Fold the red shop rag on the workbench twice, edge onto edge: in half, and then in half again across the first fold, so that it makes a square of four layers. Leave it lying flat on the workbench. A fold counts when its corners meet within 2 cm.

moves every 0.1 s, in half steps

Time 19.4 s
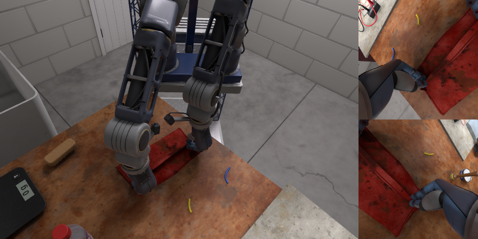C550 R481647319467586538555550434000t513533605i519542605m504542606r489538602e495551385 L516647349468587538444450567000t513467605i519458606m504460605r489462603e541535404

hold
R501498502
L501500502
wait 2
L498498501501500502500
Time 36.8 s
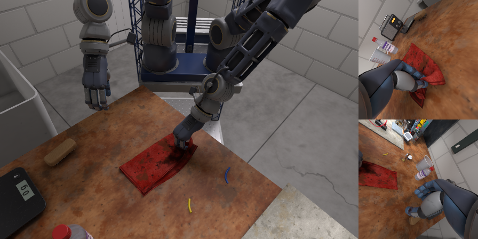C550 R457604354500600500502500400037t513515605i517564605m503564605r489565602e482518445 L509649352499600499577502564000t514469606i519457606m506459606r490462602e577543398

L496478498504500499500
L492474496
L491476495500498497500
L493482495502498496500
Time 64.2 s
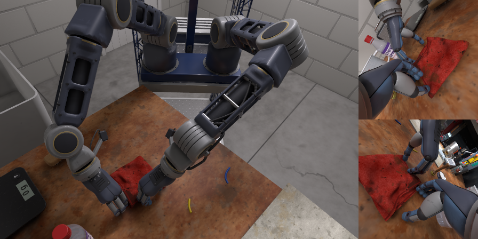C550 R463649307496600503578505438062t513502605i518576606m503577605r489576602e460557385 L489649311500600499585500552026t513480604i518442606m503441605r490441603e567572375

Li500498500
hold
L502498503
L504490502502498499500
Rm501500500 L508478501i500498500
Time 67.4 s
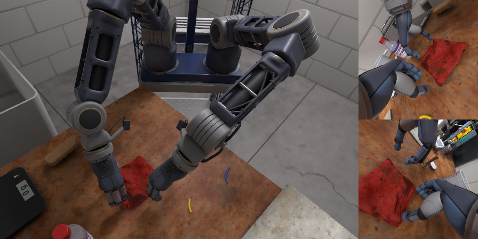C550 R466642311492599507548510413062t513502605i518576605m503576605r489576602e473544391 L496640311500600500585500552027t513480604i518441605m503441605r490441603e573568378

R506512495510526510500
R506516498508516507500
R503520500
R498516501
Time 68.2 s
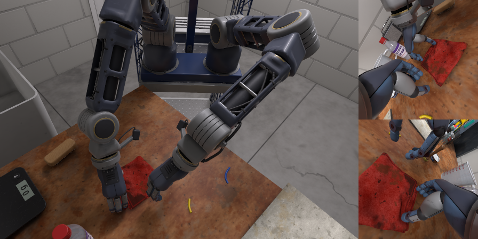C550 R467648310488599511537514408067t513500605i518578605m503579605r489579602e476547389 L496640311500600500585500552027t513480604i518441605m503441605r490441603e574568378

R500504503492490496500t500495500i500508500m501505500r500505500
R498502504493490495500i500507499r500504500
R500502503495490497500t500495499i500508498m500505500r500505500
R500502503496492498500r500504500
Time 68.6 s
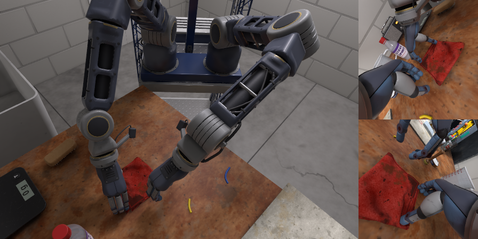C550 R467649310490599505543508410077t512495605i518586605m504584605r489584602e469547390 L496640311500600500585500552027t513480604i518441605m503441605r490441603e574568378

R501500502496492498500t500495499i500507498m500505500r500505500
R498500501496490498500i500504498m500505500
R498500501497492500500i500500501m500505500
R500500500500496500500i500497501m500504500
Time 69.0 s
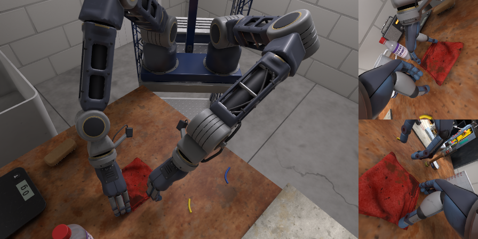C550 R467649310491600501550505413081t512490603i518592603m503589605r489590602e465547391 L496640311500600500585500552027t513480604i518441605m503441605r490441603e573568378

hold
hold
hold
R501502504496498498500
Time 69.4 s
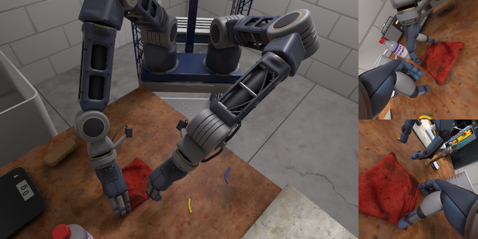C550 R467649310492600500551505414081t512489603i518590604m503591605r489590602e465548391 L496640311500600500585500552027t513480604i518441605m503441605r490441603e573568378

R499504506493498495500m500501500e478504504
R498504504493500495500m501499500
R500504503492500496500
Rm500498500
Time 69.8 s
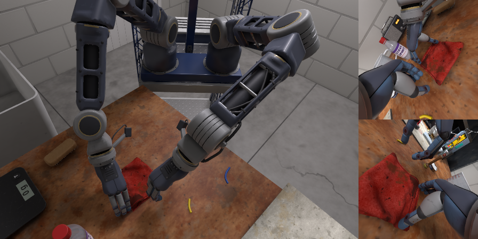C550 R467650310495600495551498414081t512488603i518590604m504591605r489590602e459548392 L496639311500600500585500552027t513480604i518441605m503441605r490441603e573568378

R498502504496500498500
R500496503t501502501
R498488501498500497500t502502501
R500474500501500494500
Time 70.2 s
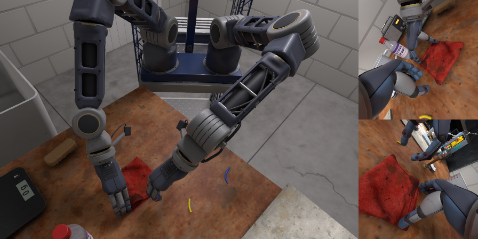C550 R467648310496600494551497414081t513490603i518590604m503590605r489590602e458548393 L496640311500600500585500552027t513480604i518441605m503441605r490441603e573568378

R498458501505500493500
R500454500505500493500
R498458501506500495500t499500500
R498470501505500496500
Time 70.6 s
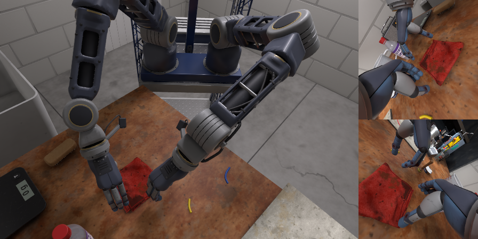C550 R467640310501600499551499414081t513490603i518590604m503590605r489590602e463544395 L496640311500600500585500552027t513480604i518441605m503441605r490441603e573568378

R501480502
hold
hold
hold
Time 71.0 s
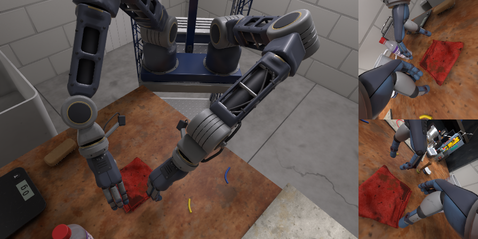C550 R467638310501600499551499414081t512490603i518590604m503590605r489590602e464543395 L496640311500600500585500552027t513480604i518441605m503441605r490441603e573568378

R493482508500502500500 L507480509500496500500t500512500i500488500m500488500r500488500e511492507
R487464515500504500500 L519460518500494500500t500515500i500485500m500485500r500485500e520474520
R478448527498506501500 L532444528500490500500r500488500e526450536
R470440536500508500500 L544436540501486502500m500493500r500493499e528434552
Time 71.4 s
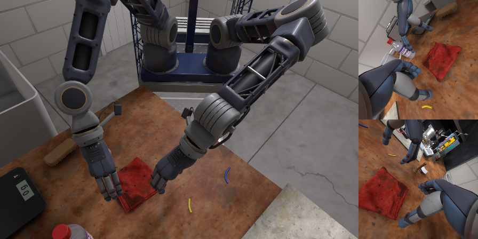C550 R464632313501600499549498413081t512490603i518590604m503590605r489590602e465539400 L500632314500600500583500556052t513492605i518428606m503428605r490428603e577561383

R463442544500510500500 L553438548500484500500e532430564
R460452549501512502500 L558448551500482500500
R458462550501512502500 L559460553500482500500
R460470546501510502500 L557468550502482499500
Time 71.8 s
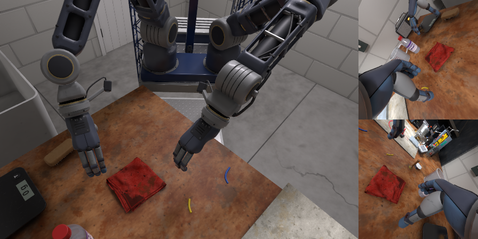C550 R454620324500600499540499408081t512490603i518590604m503590605r489590602e466531411 L514620326500600499573501568057t513495604i518426605m503426605r490425602e584546398

R468480537500508500500 L544478540502486499500
R478488527500506500500 L532488528500490500500
R488494514 L517494515
hold
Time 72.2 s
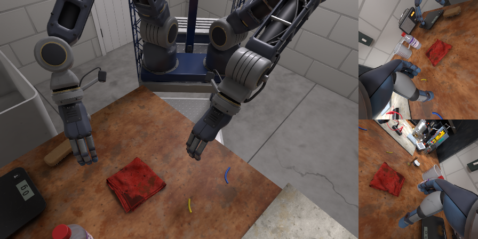C550 R450618329500600499537499407081t512490603i518590604m503590605r489590602e466529415 L520618331500600500569501573057t513495604i518426605m503426605r490425602e586539407

hold
hold
hold
hold
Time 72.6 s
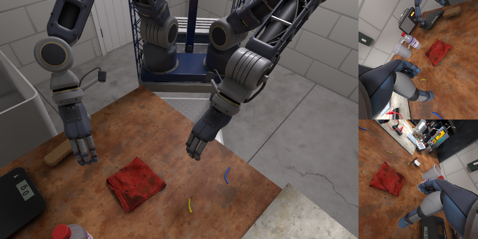C550 R450618329500600499537499407081t512490603i518590604m503590605r489590602e466529415 L520618331500600500569500572057t513495604i518426605m503426605r490425602e586540407

hold
hold
hold
hold
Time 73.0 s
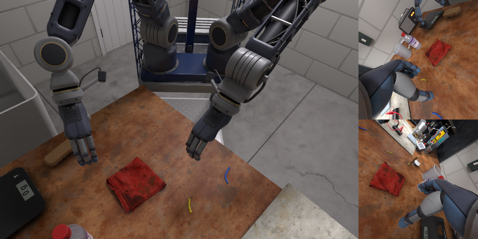C550 R450618329500600499537499407081t512490603i518590604m503590605r489590602e466529415 L520618331500600500569500572057t513495604i518426605m503426605r490425602e586540407

done
